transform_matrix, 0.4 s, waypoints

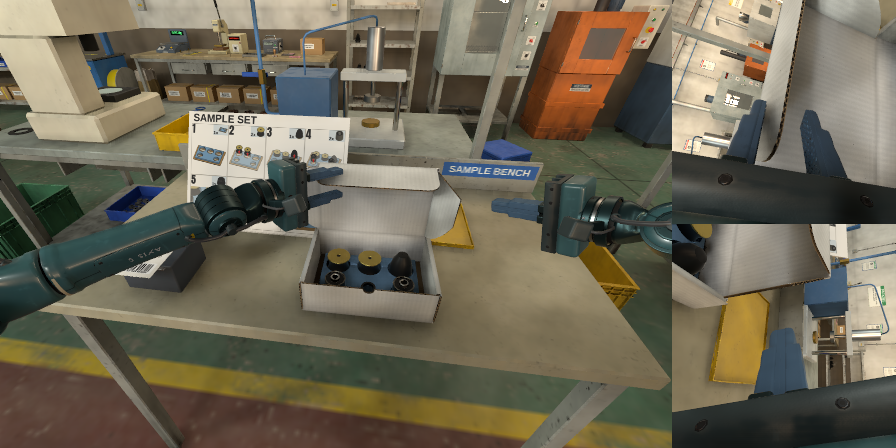R 595 -216 210, 68 67 -30, 21 21 95, 0. L 616 74 223, 69 -72 -9, -14 -1 -99, 33. Base. Head 7 36. Camera 116 11 491, 81 10 -58, 12 -99 0
right matrix: -0.706 0.207 0.678 0.595 0.709 0.212 0.673 -0.216 -0.004 0.955 -0.297 0.210; gripper: 0.000
left matrix: -0.709 -0.144 0.690 0.616 -0.697 -0.007 -0.717 0.074 0.108 -0.990 -0.095 0.223; gripper: 0.033
base: 0.000 0.000 0.000
head: 0.122 0.621

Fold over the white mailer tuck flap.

right matrix: -0.705 0.208 0.678 0.595 0.709 0.212 0.673 -0.216 -0.004 0.955 -0.297 0.210
left matrix: -0.707 -0.156 0.689 0.615 -0.698 -0.002 -0.716 0.073 0.113 -0.988 -0.108 0.234; gripper: 0.032
